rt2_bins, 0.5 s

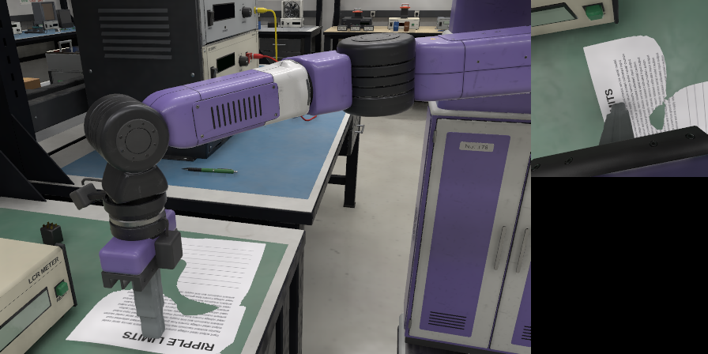R 607 -626 853, 0 0 -100, -100 -7 0, 0. Camera 1025 -354 1256, -89 -25 -38, -26 96 -1

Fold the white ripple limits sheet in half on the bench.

0 110 126 146 128 128 128 230
